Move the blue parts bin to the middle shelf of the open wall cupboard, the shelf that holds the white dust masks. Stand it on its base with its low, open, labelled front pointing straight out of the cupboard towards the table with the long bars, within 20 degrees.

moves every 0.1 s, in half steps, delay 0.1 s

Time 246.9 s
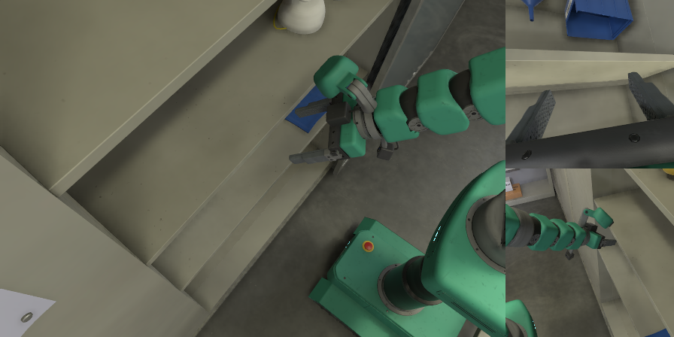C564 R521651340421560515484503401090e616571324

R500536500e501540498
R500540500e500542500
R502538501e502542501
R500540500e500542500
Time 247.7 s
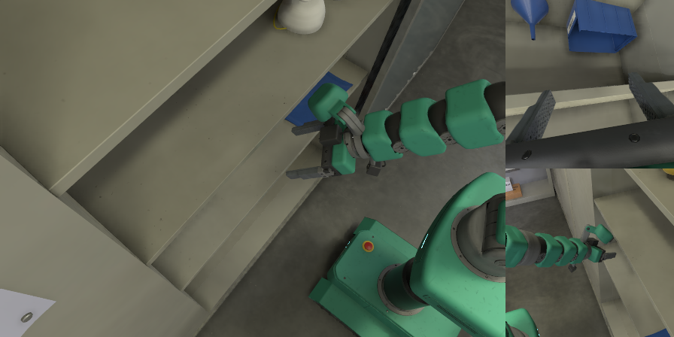C564 R521668340421560515484503401090e616588323

R500542500e500544500
R500544500e499544502
R500540500e500542500
R500538500e501542498
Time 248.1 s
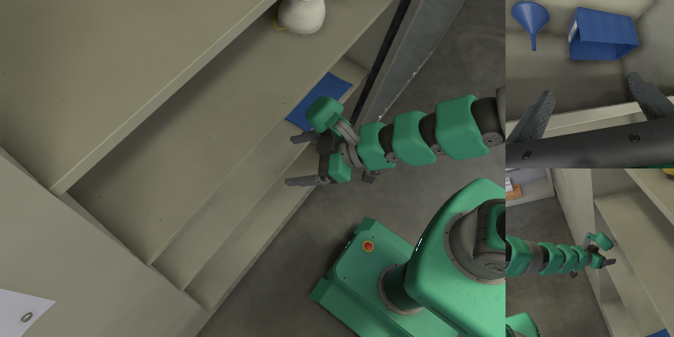C564 R521679340421560515484503401090e616597324

R503540499e501544498
R501540498e500544500
R500538500e500542500
R500538500e500542500
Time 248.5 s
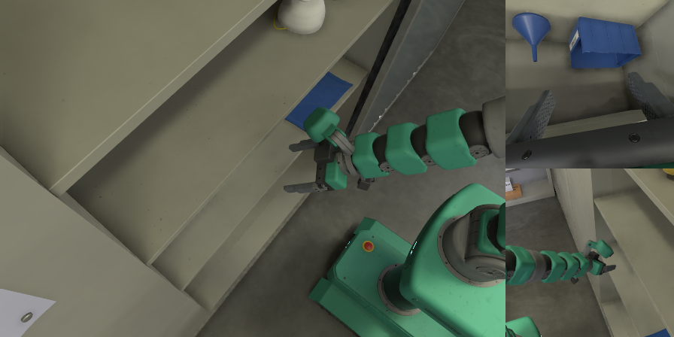C564 R521688340421560515484503401090e616607323

R502542501e500544500
R500542500e500544500
R500540500e500544500
R501540498e500544500
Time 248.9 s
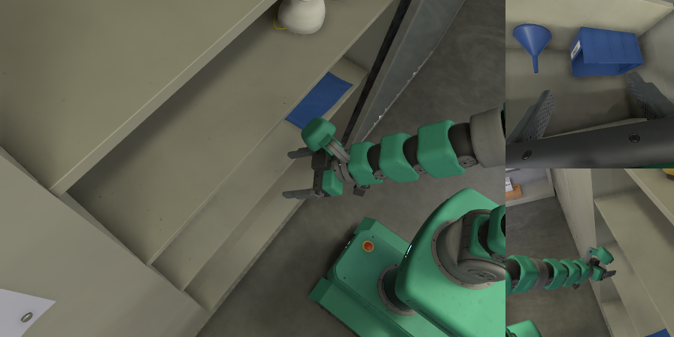C564 R521697340421560515484503401090e616616323

R501538498e501542498
R500540500e500542500
R500538500e500542500
R500540500e500542500
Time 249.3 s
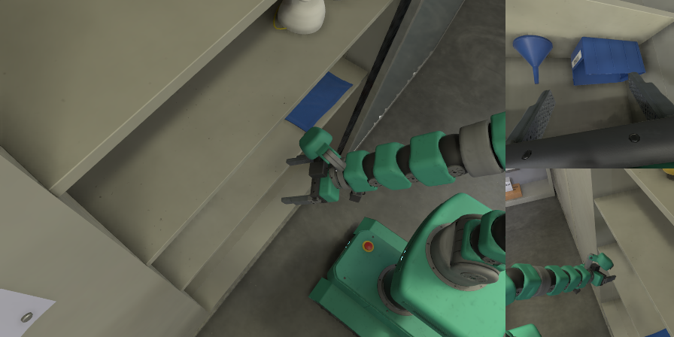C564 R521706340421560515484503401090e616625323

R501538498e500542500
R500538500e500542500
R500538500e500542500
R500538500e501542498
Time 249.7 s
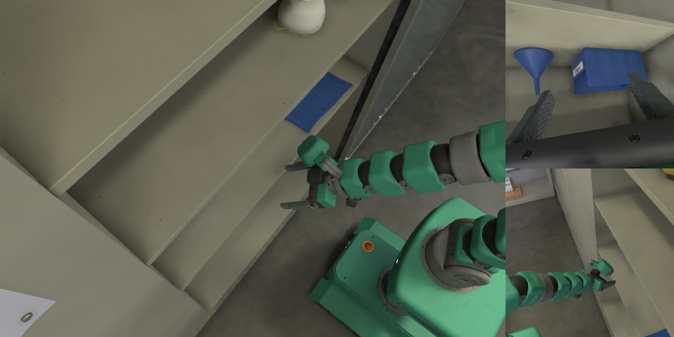C564 R521715340421560515484503401090e616633323

R503532499e504540498
R501526498e507536497
R500520500e504528498
R500514500e500518500
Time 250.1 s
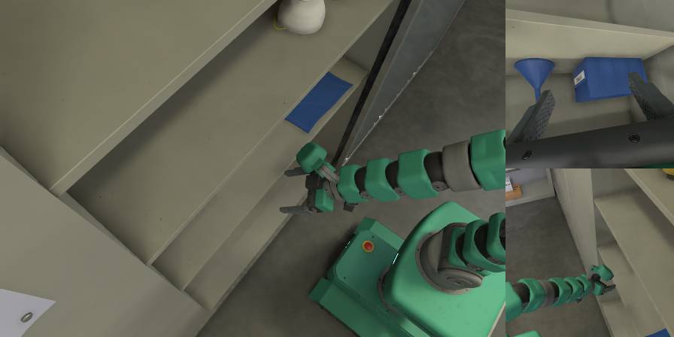C564 R521722340421560515484503401090e617642323

Re500508500
hold
hold
R497498501
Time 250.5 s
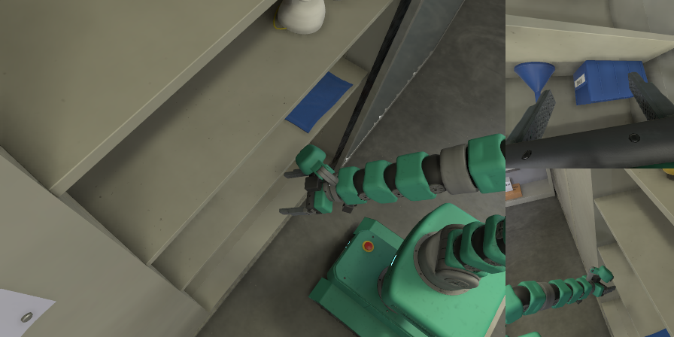C564 R521724340421560515484503401090e617644323

R483498503500498500500
R462500506501494503500
R435500512501488503500
R414498515499484504500
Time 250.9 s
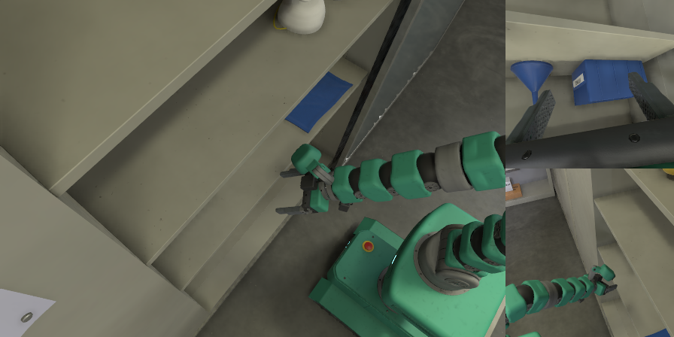C564 R517725341421560513486503401090e614645325

R401498516498482506500
R394496516499482509500
R392498515502482508500
R391496517502482508500
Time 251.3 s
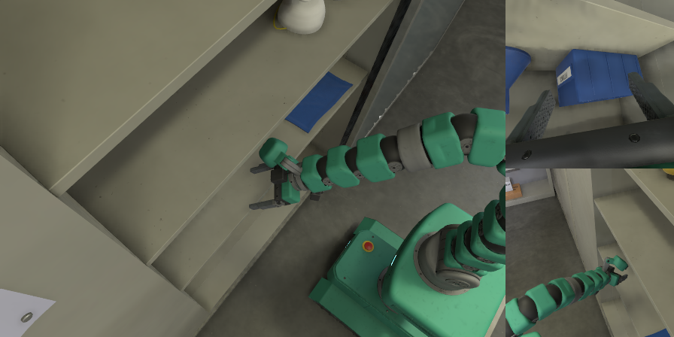C564 R497725345419558503498502400090e599651341

R393496518501482510500
R395496518501482510500
R402500508500484507500
R409500493500486507500e430558504
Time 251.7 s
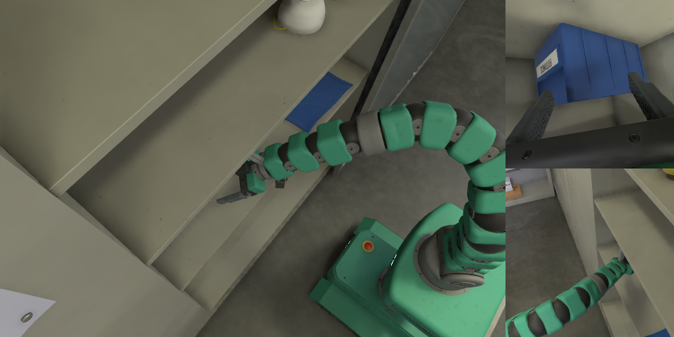C564 R475726349417555492512503401090e584664355

R424502474501490506500
R439498462501492506500
R457498460502494504500
R469498468502496504500
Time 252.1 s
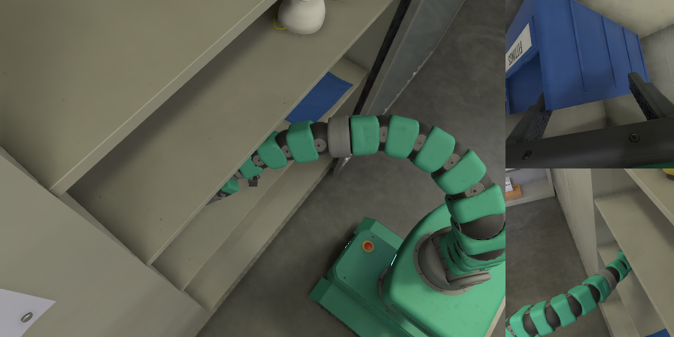C564 R459727345417553483521502402090e571673353

R484496477
hold
hold
hold
